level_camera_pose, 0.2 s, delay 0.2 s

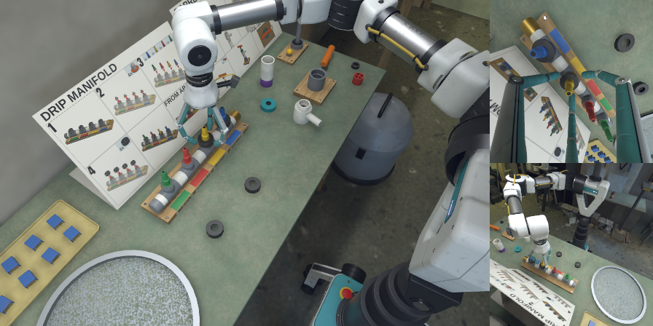R -97 738 598, 0 100 0, -16 0 -99, 53, tips 0 -33 199, 28 14 199, -28 18 200. Base. Camera 827, 1 82 57, 100 -1 0
R476684400500600500484500401053t500500500i500500500m500500500 B500500500

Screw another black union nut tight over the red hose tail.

R492679386500600500570500429055t500499500i501503500m499499500
